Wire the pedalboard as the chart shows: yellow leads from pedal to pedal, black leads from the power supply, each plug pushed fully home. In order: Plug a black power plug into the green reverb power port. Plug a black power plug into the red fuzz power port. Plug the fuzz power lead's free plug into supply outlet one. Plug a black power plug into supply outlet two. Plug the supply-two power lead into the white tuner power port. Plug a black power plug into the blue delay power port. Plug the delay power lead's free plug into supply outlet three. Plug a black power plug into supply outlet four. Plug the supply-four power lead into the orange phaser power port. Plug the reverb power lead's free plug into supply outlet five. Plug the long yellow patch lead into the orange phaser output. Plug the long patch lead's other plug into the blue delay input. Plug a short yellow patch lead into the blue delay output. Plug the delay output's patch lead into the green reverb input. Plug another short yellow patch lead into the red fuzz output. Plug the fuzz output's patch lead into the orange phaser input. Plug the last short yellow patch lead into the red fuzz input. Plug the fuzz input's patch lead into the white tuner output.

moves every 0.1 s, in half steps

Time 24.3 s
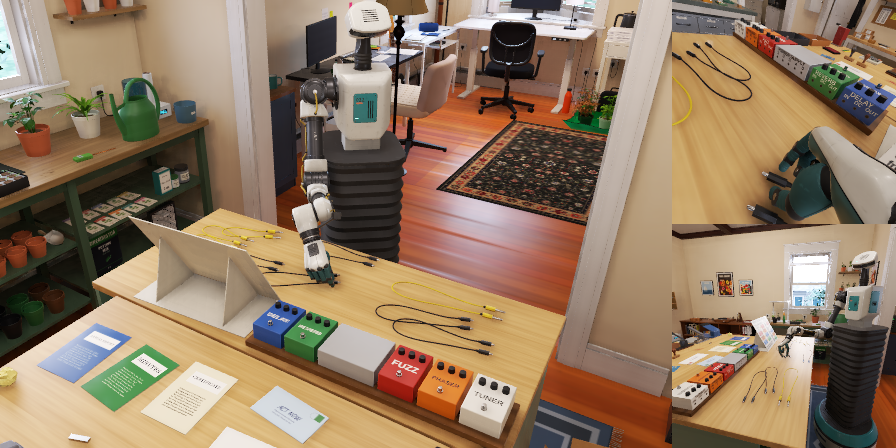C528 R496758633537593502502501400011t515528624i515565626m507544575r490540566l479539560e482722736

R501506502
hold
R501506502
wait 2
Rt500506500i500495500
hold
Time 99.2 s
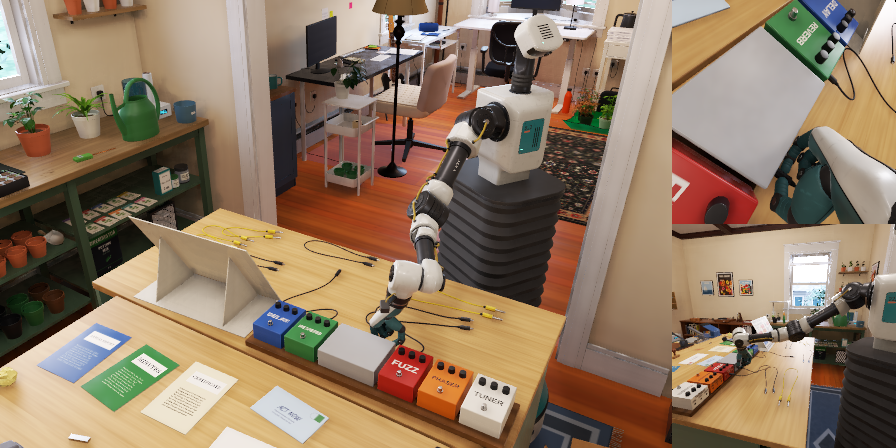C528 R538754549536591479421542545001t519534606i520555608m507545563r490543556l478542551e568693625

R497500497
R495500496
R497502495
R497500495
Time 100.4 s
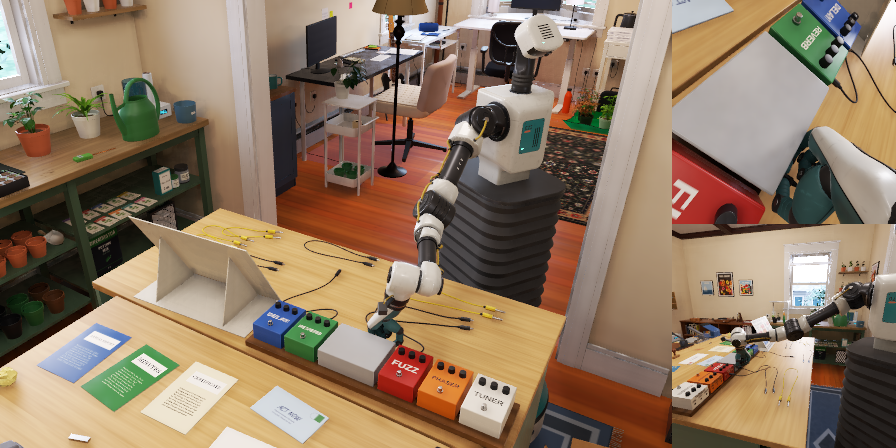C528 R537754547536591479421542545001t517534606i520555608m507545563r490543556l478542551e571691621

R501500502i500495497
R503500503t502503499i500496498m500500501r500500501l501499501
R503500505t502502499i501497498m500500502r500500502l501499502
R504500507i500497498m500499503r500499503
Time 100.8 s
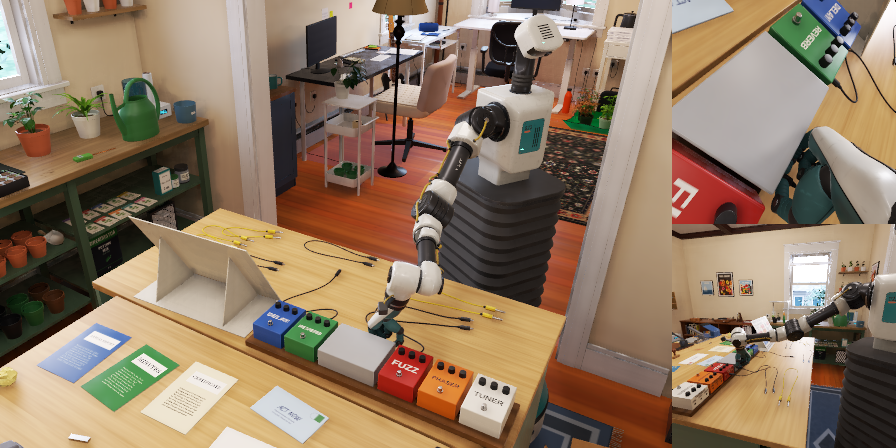C528 R537754547536591479421542545001t517534607i519555608m507545564r490542557l478541552e570691622

R504500507t501502499m500499503r500499503l500499502
R504502507i500497499m500499503l500499502
R504502507r500500502
R504500507m500500502r500500502l501499502
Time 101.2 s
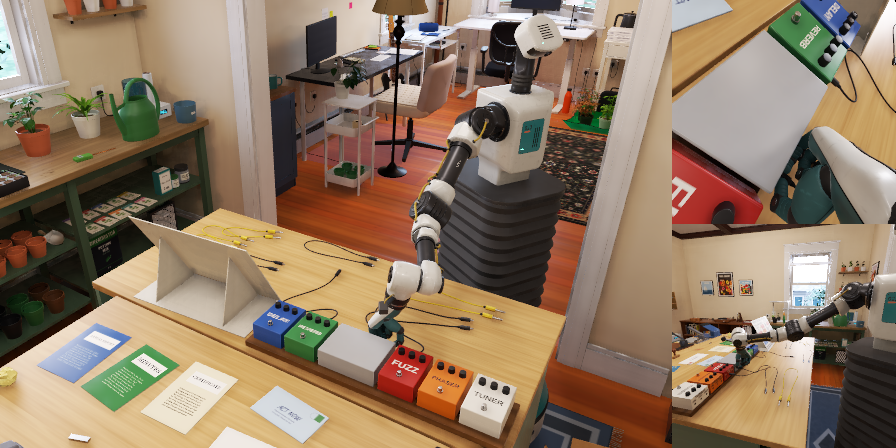C528 R537754547536591479421542545001t519533607i519555608m507543567r490541560l478540554e569692624

R504500507t499501499i500498499
R504500507m500500502
hold
hold
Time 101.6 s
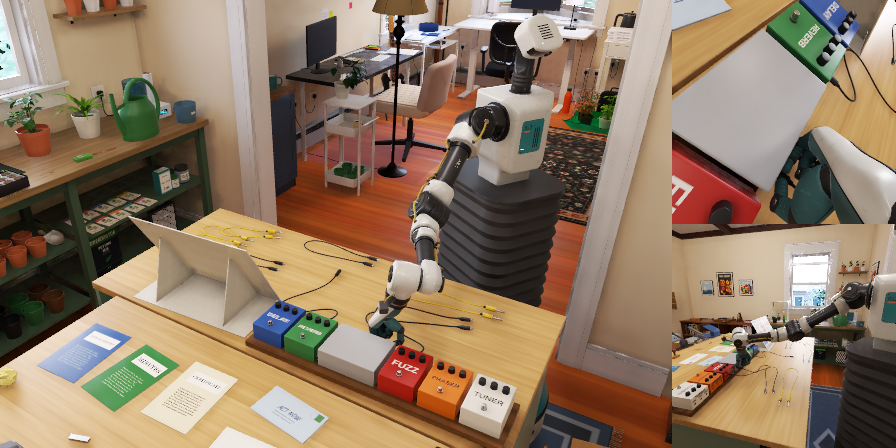C528 R537754548536591479421542545001t519534607i519556609m507543569r490541561l479540555e569693624

Rr500500501
Rl500500501
hold
Ri500499499
Rt500500501i500499500r500500499l500500499
Rt500498500i500502500
Rt500495500i499504500
Rt500492500i499511499m500500501r500500501l500500501
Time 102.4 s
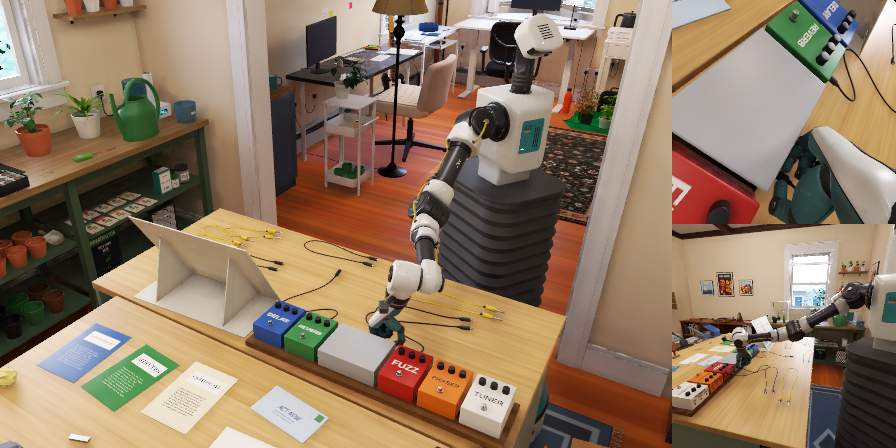C528 R538754548536591479421542545006t519530607i518558609m507543570r490541561l479540555e569693624

R503500503t499493500i499509499m500500502r500500502l500500502
Rt499499500l501499502
Ri500501500m499500503r500500502l501499502
R501496504r500500502l500500502
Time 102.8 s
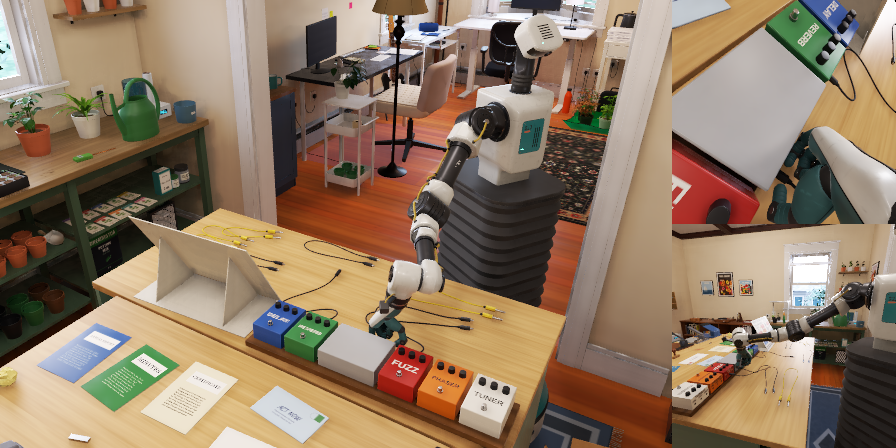C528 R538754548536591479421542545013t518527607i517566608m506543572r490541564l479539558e568693625

R500490508m500500502
R500480515499496502500r500500502
R504468520501492504500r500499501
R511462524502486507500m500500501r500499501
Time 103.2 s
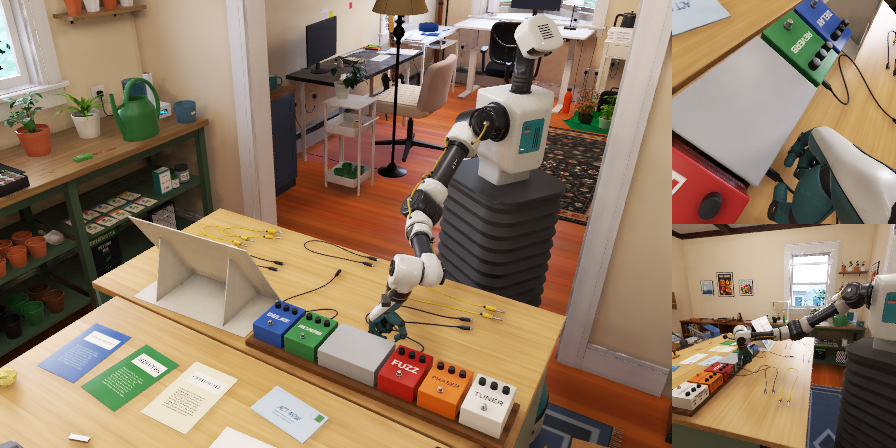C528 R538749551535592480419540543012t518528607i518566608m507543574r490541566l478539559e564693629

R520464523503480509500
R529470521506474514500
R535474517507472517500
R537478515507470517500
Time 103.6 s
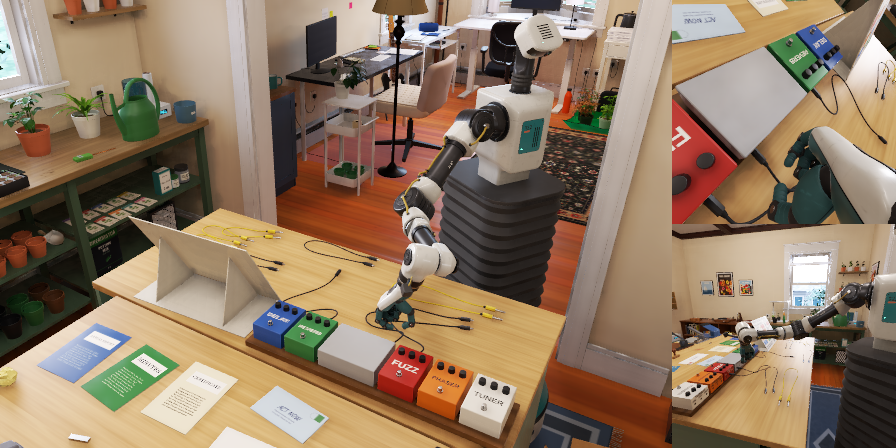C528 R543743555528595489409530529012t518528607i518566608m506543574r490540566l478539559e559695634

R538482513506468516500
R538490518504466514500
R540496520501466511500
R539502522500464508500
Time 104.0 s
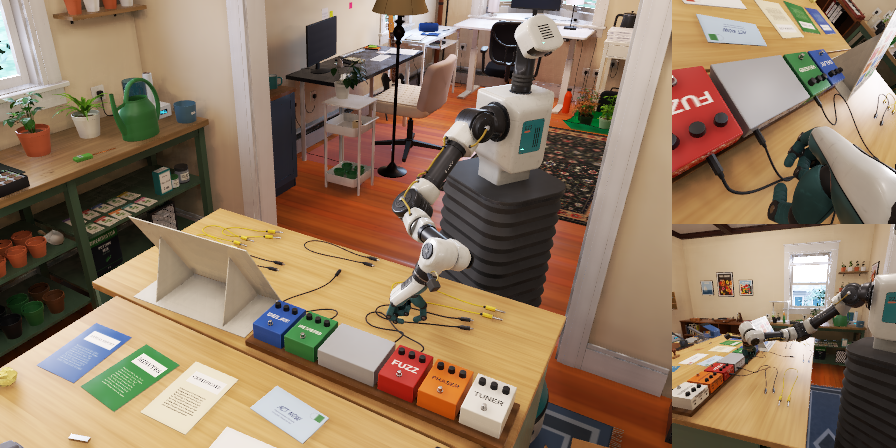C528 R550742558521598497403521508012t518528607i518566608m506543574r490540566l478539559e558698639

R539506522498464508500
R541510525498462506500
R542510527497464503500
R542510527497464503500
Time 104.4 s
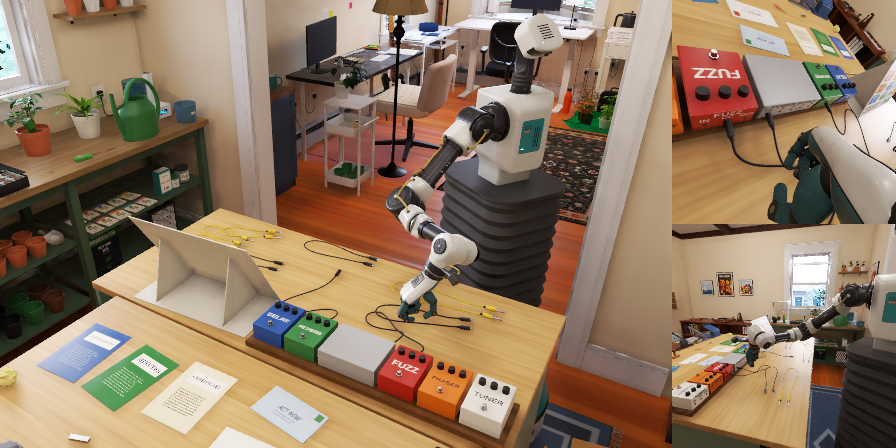C528 R558743563517599500403517483012t518528607i518566608m506543574r490540566l478539559e554699646

R542512527497464503500
R542512527496462505500
R542512525496462505500
R542512525497462503500
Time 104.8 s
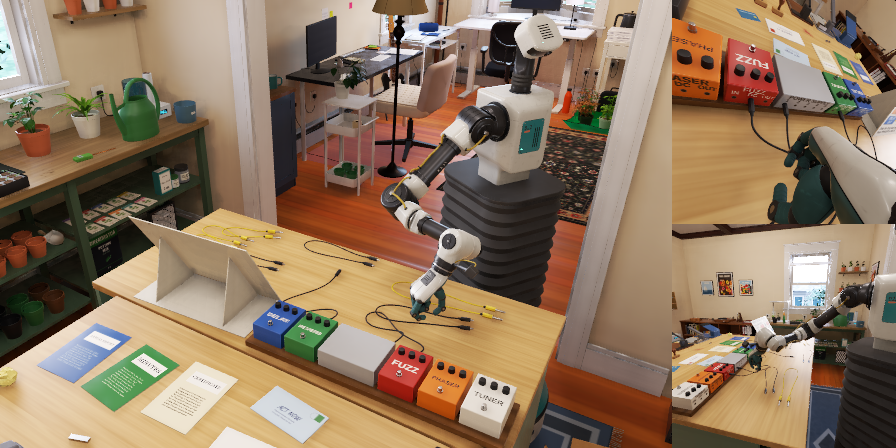C528 R565745569513599501410513458012t518528607i518566608m506543574r490540566l478539559e551699653

R542512525497464503500
R542512525496464505500
R542512525496464505500
R542512525496462505500
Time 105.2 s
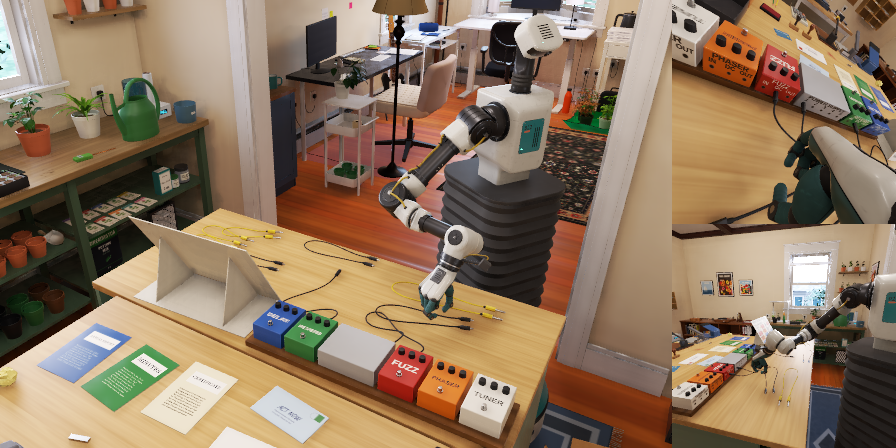C528 R573747574510600502423509437012t518528607i518566608m506543574r490540566l478539559e549701660

R542510525497462503500
R543512523497464503500
R543514523496464505500
R544514526496464505500
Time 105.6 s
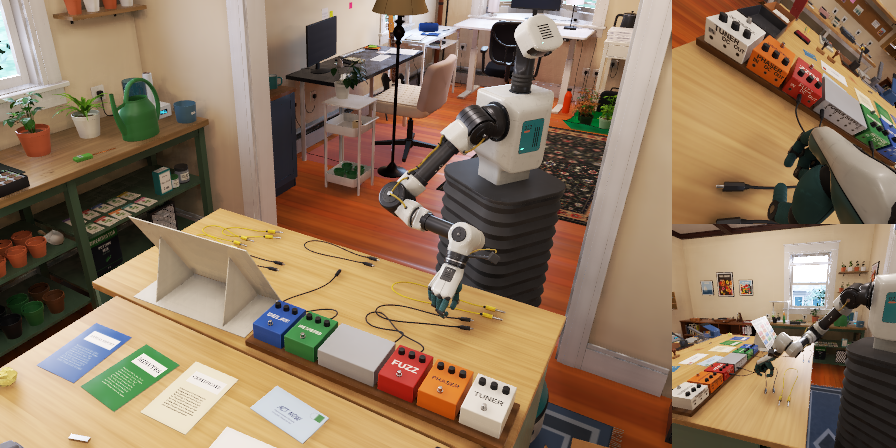C528 R580749579506600502441505420012t518528607i518566608m506543574r490540566l478539559e550704667

R544512526496464505500
R542512527496462505500
R542514525497462503500
R541512525499466504500
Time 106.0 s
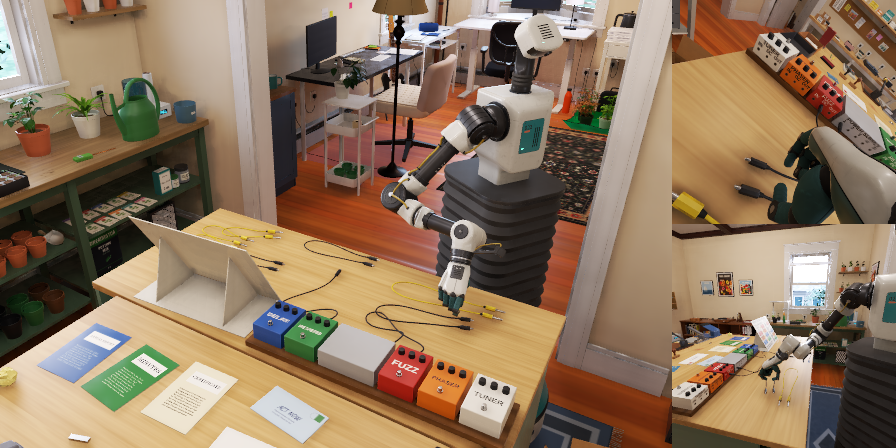C528 R588751584503600501463502407012t518528607i518566608m506543574r490540566l478539559e552707674

R537510522499468504500
R530510517497474503500
R522508511498482501500
R515506507
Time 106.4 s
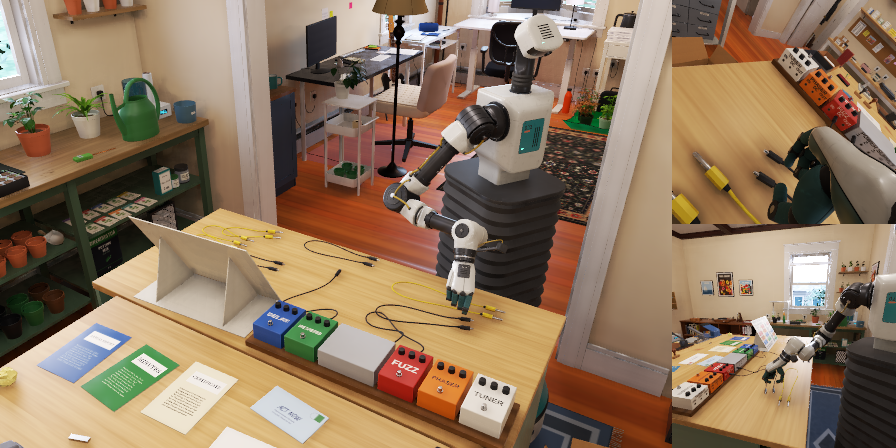C528 R593752587500600500477500403012t518528607i518566608m506543574r490540566l478539559e555710679

R508502502500496500500
hold
hold
hold
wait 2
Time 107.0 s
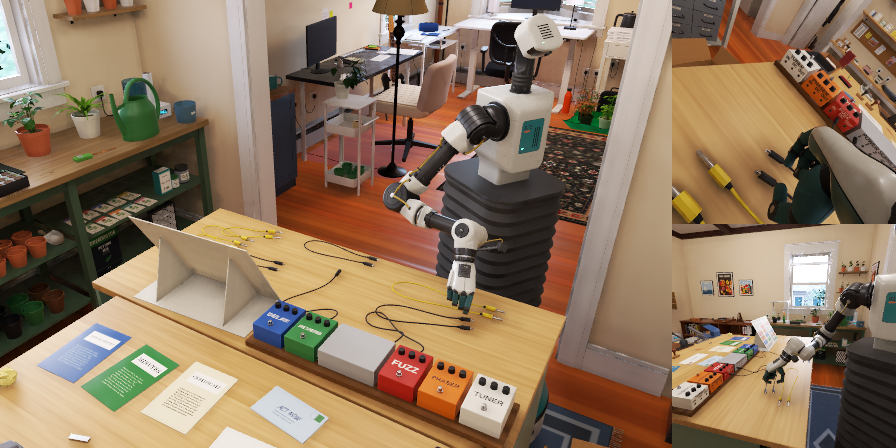C528 R593752587501600500479500402012t518528607i518566608m506543574r490540566l478539559e555710680

R505504497
R506506495
hold
hold
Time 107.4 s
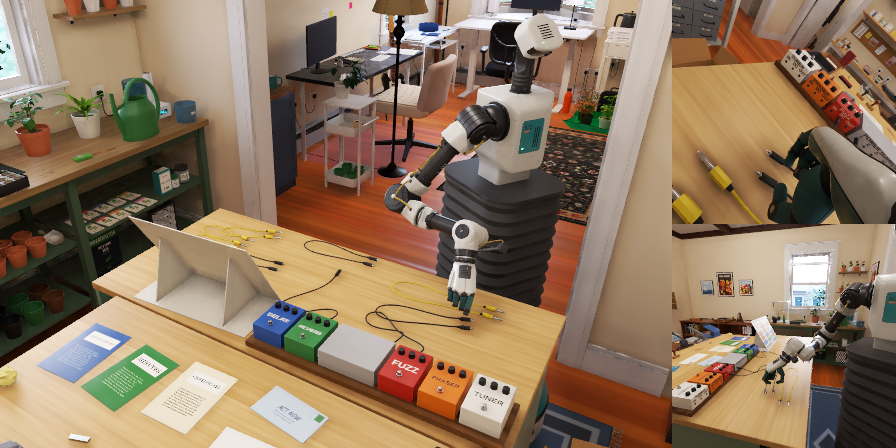C528 R593752587501600500478500402012t518528607i518566608m506543574r490540566l478539559e556711680

hold
R504504501t500501499i500499499
R504508501t500504499i500497499m500500498r500500498l501500499
R504514501501502502500t500501499i500499499m500501500r499500500l501500500
R502520501t500503499i500497499m500500498r500500499l500500499
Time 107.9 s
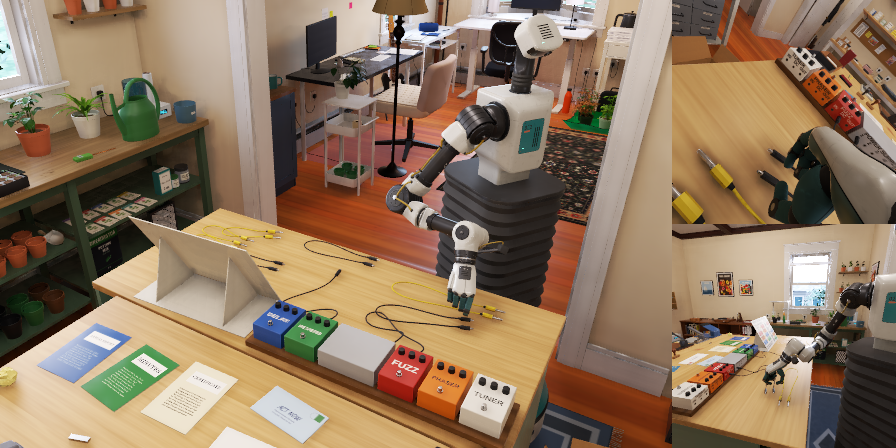C528 R593753587500600500478500402009t518530606i518564607m506543573r490540565l479539559e557712681

R502524501t500503499i500497499m500500497r500500497l500500497
R502528501
R502530501500502500500t500499501i500500501m500500502r500500501l500500502
R502528501m500500502r500500502l500500502
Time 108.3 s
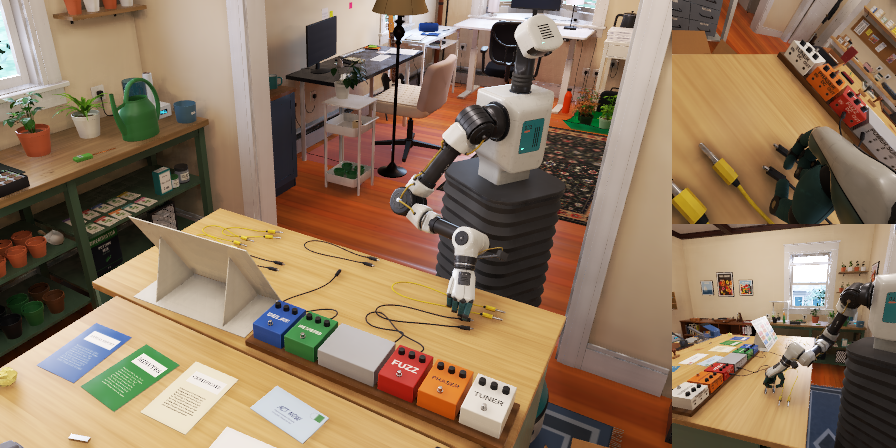C528 R593758587500600500477500403005t518532605i518562606m507543571r490540563l479539557e561714683

R502526501t500498501m500500502
R502522501m500500502r500500502l500500501
R502518499
R502512499r500500501
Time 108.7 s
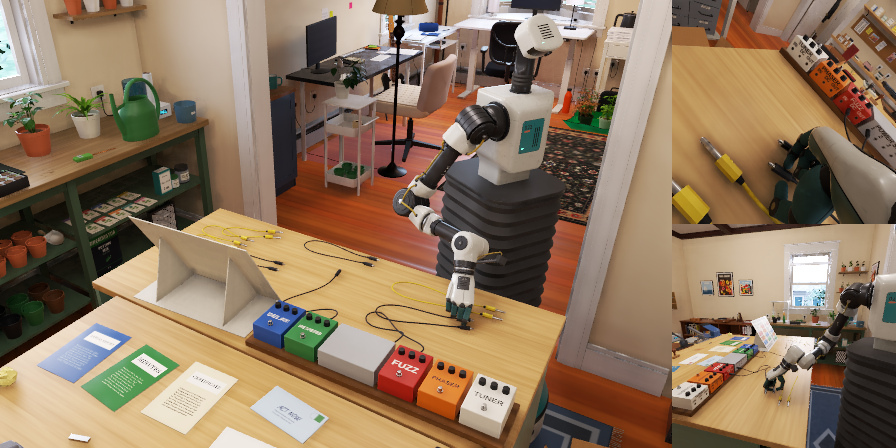C528 R593763587500600500477500403007t518531606i518563607m507543574r490540566l478539559e564716684

hold
R502504501
hold
hold
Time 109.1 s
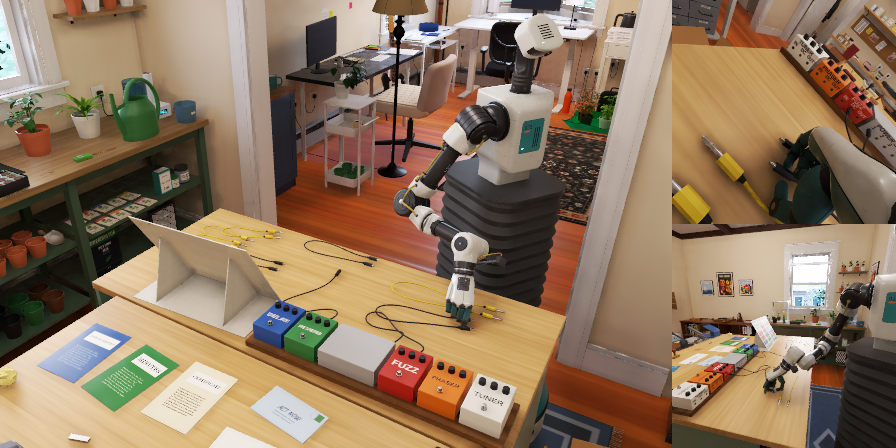C528 R593763588500600500477500403007t518531606i518563607m507543575r490540566l478539559e564716684

hold
Rt500505500i500495500
hold
hold
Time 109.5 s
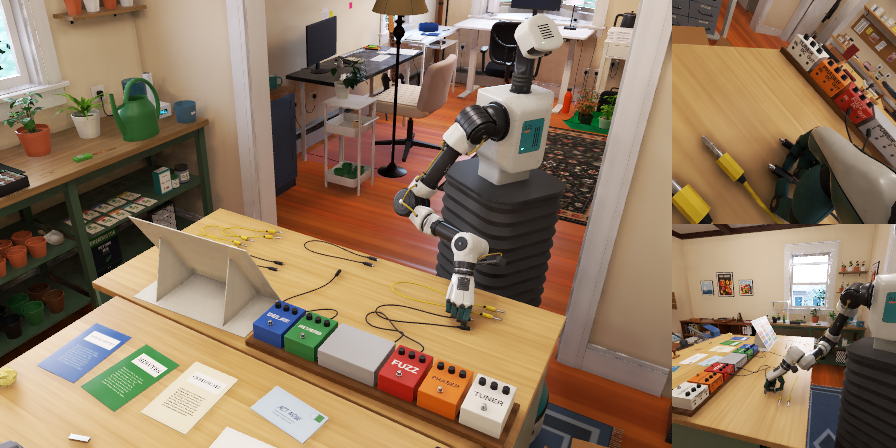C528 R593763588500600500477500403002t518534606i518559608m507543575r490540566l478539559e564716684

Rt500502500i501495500
Rt500499499i500499499m500500499
Rt500501498i500497498m500500497r500500497l501500498
Ri500498498
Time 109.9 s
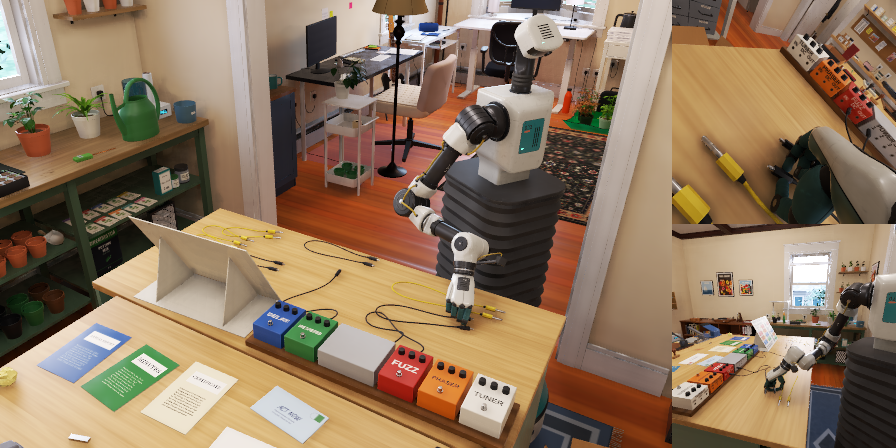C528 R593763588500600500477500403002t518534606i518558607m507543573r490540565l479539558e564716684

Rt501504499i501496499m500500497r500500497l501501497
Rm500500497r500500497
Rt500503499m500500497r500500497l500500498
Rt500504499m500500497r500500497l500500498
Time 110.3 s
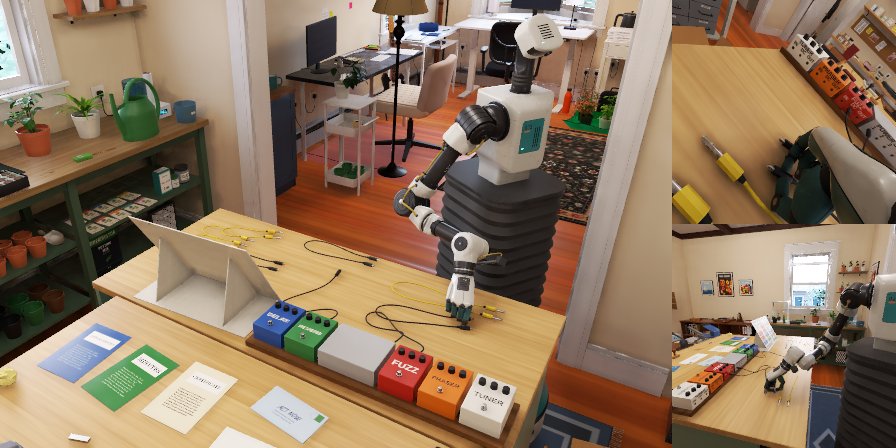C528 R593763588500600500477500403001t518534606i519557608m507543569r490540561l479540556e564716684

Ri500496498m500500497r500500497l500500498
Rm500500497l500501498
Rt501505498i501495498r500501498l500501498
R502500499t501507497i501494497m500501498l500501498
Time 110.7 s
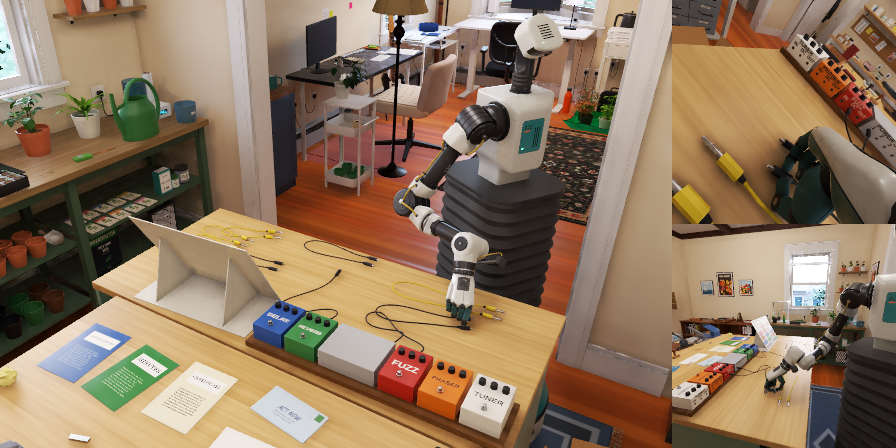C528 R593763588500600500477500403000t518535606i519557608m507543566r490540559l479541553e564716684

R502494499i501493497m500501498r500501498
R502488499m500501498r500501498
R504484499m500501498l500501499
R504482501
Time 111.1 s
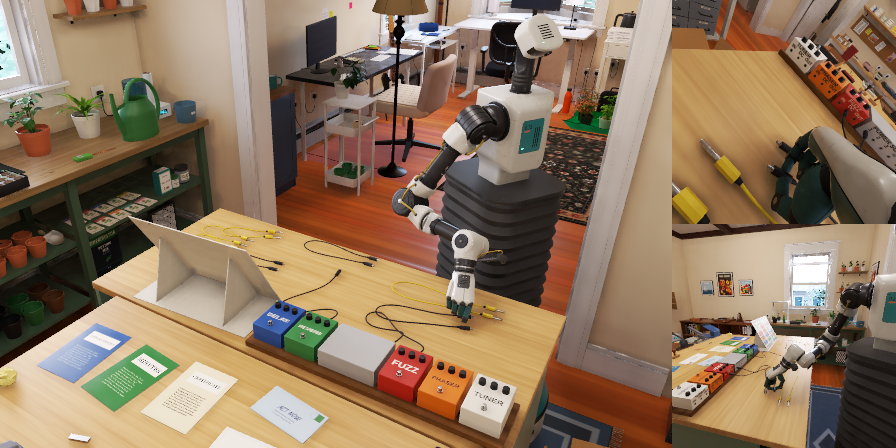C528 R593761587500600500477500403000t518535606i518556608m507545564r490541557l478541552e563716683

R504480501r499501499
R502482501
R502482499
R502480499
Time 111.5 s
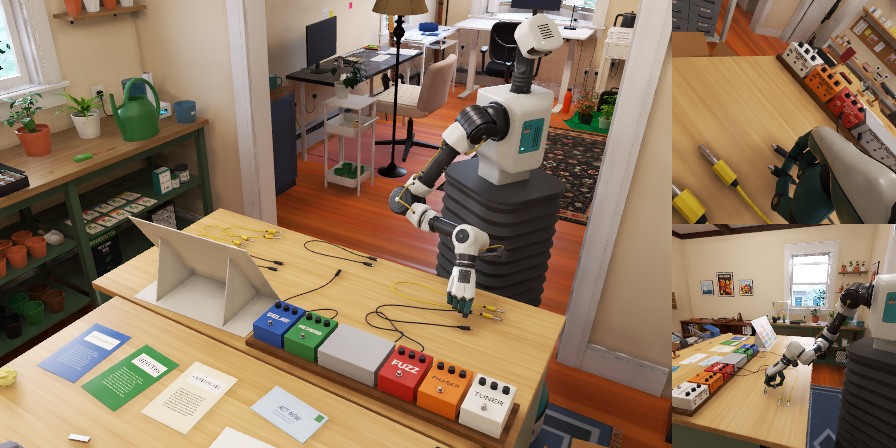C528 R593756588500600500477500403001t518535606i518556608m507545563r490542556l478542551e560714682

R504478499
R504480499
R502484499
R502488499
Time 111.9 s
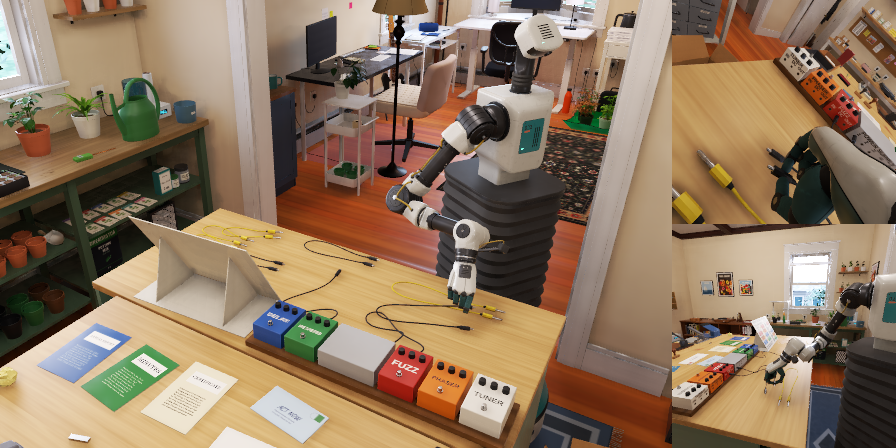C528 R593752587500600500477500403001t518535606i518556608m507545563r490542556l478542551e557712680

R502492499
hold
hold
hold
R501500498500502500500i502493496r500501500
